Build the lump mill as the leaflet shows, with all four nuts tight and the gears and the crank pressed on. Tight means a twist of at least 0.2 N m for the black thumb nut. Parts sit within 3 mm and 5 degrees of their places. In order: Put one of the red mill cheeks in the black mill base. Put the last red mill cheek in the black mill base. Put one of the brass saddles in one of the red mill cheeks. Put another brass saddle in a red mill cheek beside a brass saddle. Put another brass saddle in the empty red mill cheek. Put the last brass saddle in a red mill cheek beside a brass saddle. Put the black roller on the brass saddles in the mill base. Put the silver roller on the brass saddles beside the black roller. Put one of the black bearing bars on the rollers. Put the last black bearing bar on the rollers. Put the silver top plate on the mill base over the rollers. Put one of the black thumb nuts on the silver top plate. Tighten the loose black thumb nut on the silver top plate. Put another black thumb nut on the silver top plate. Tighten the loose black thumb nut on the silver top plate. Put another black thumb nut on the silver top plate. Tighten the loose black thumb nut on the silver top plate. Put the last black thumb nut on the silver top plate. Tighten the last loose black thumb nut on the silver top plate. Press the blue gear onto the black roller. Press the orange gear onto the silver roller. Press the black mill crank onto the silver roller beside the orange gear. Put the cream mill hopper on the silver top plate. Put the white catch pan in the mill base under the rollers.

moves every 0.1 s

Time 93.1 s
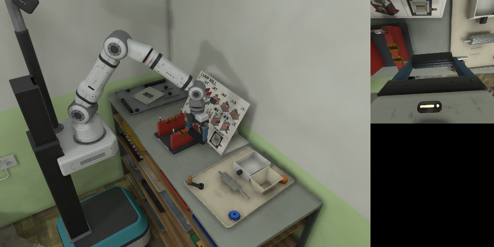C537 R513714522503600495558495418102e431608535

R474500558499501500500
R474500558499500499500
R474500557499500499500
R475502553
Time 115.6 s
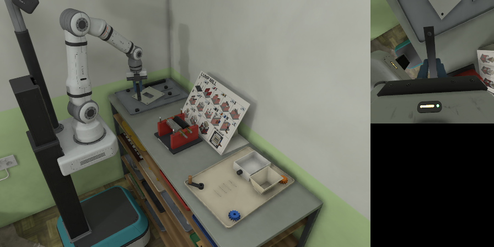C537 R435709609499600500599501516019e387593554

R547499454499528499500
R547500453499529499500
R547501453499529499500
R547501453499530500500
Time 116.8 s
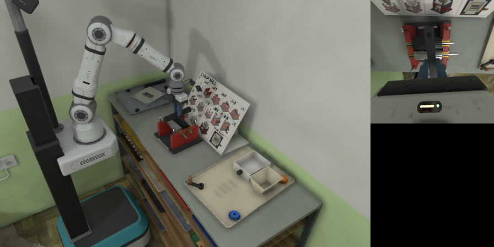C537 R492709553499600500559500419019e413599546

R529508472
R520509481
R510507491500500499500
R504503497
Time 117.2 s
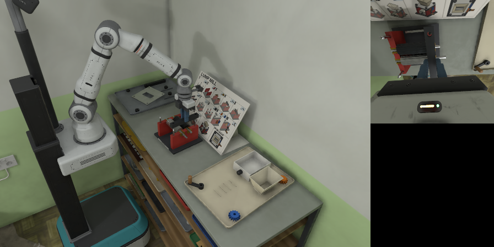C537 R500712546499600500557500418019e421603543

hold
hold
R500504500
R499509500
R499510500
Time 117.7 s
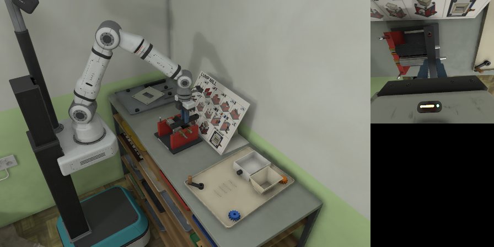C537 R500714546499600499557500418019e423603543

R500507500
R500508500
R500512500
R500517501
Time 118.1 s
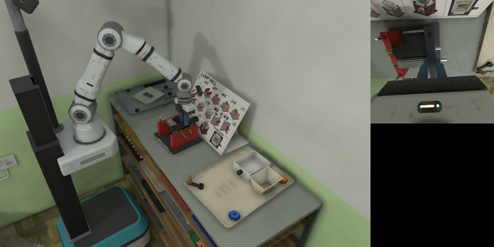C537 R499718546499600500557500418019e425604543

R500519500
R499517500
R499513500
R500507500
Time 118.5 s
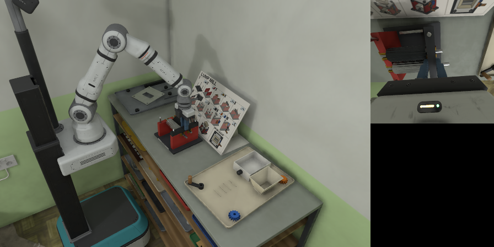C537 R499725546499600499557500418019e428606544

hold
hold
R500504500500500500515
R500504500500500500511
hold
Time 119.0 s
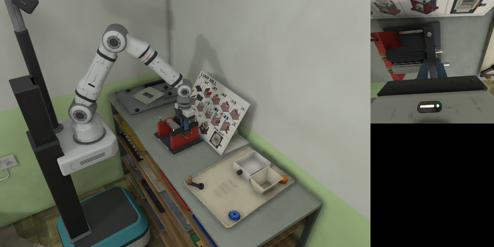C537 R499725546499600499557500418021e429606544

hold
hold
hold
hold
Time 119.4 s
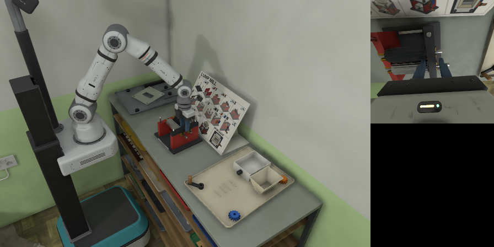C537 R499726546500600499557500418034e429607544

hold
R500495500
R500485500
R498475508
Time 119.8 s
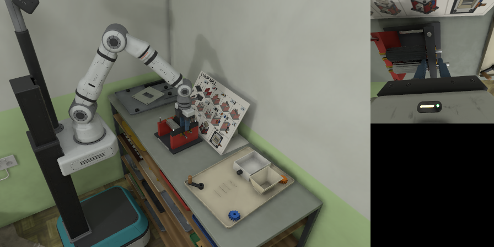C537 R499724546499600499557500418030e427606544

R493470521
R488474537
R483482551501501501500
R480490559502501501500
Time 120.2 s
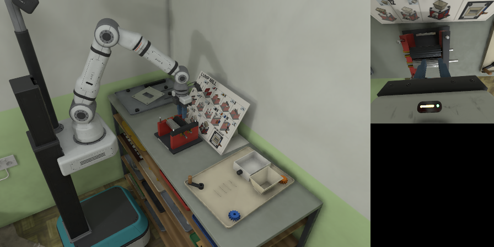C537 R495713560499600500556500417030e419602548

R480495562502501501500
R479498563503500502500
R479500563503500502500
R480500562503501502500
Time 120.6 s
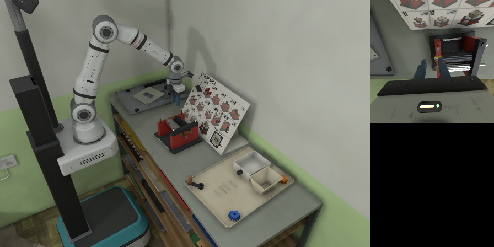C537 R487712586498600503556503417030e415601557

R480500563503501502500
R480500563504501502500
R481500563504501502500
R481500563504501502500
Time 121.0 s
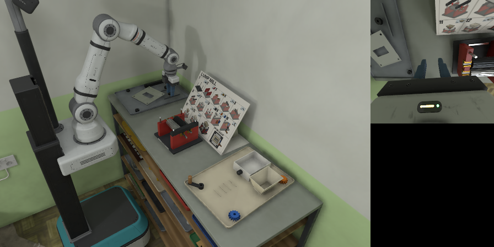C537 R479712613495600506554508416030e415603566

R481501563503501502500
R481501562503501502500
R481501562504501502500
R480500562504501502500
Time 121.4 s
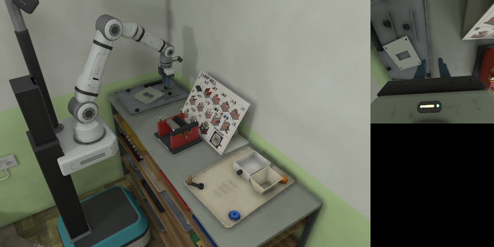C537 R471712639493599510553513416030e415607577

R480500563504501502500
R480500563503500502500
R480501563503500502500
R479501562503501502500
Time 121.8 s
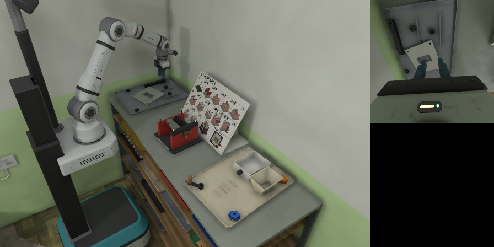C537 R462712665490599514552517416030e415613590

R480502562503501502500
R480504562503501501500
R481507562503501501500
R482514558
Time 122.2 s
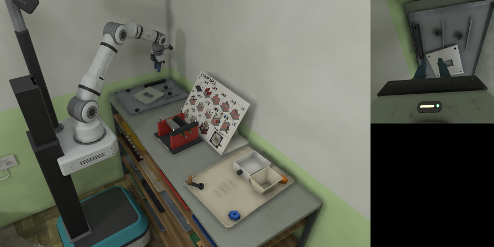C537 R454713691489598517550521416030e415624605

R484526552502500501500
R489539538
R495548520
R498546507
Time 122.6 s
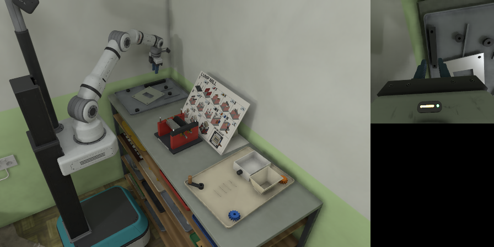C537 R449728707488598518550522416030e416638618

R499537503
R499523503
R500510502
hold
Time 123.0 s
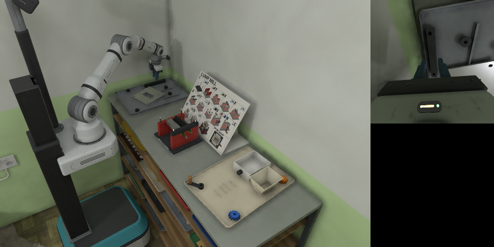C537 R449739708488597519550523416030e417644621

hold
hold
hold
R498511501
R496522503
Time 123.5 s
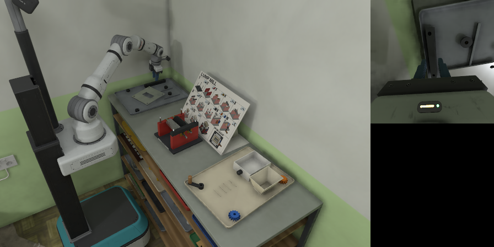C537 R448742708488597519550523416030e417644621

R496526505
R497521505
R498512502
hold
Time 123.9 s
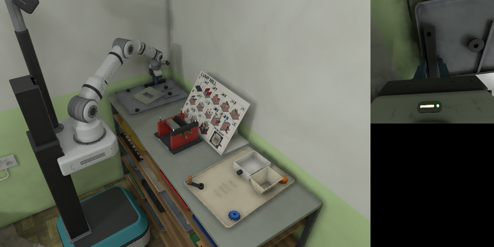C537 R447749710488597519550523416030e417650624

hold
R500499500
R500500500500500500470
hold
R500499500
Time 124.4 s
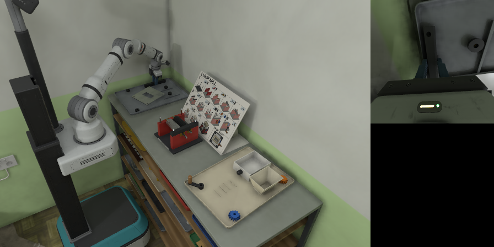C537 R447749710488597519550523416022e417650624

hold
hold
hold
R500498500
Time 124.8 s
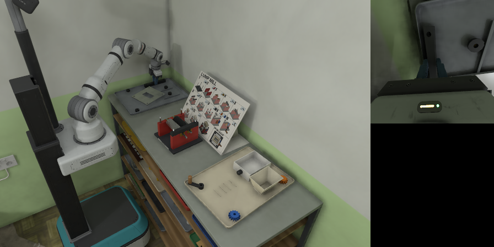C537 R447749710488597519550523416021e417649624

R499489500
R499478500
R499470500
R500466500
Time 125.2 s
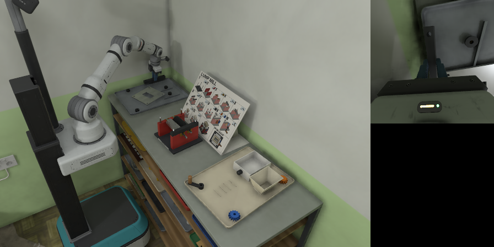C537 R447740710488597519550523416020e416646622

R500464500
R500463499
R500468499
R501475500
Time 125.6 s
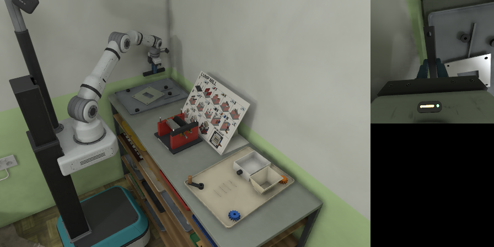C537 R447726710488597519550523416020e415640619

R501487500
R500495500
hold
hold
R501488496
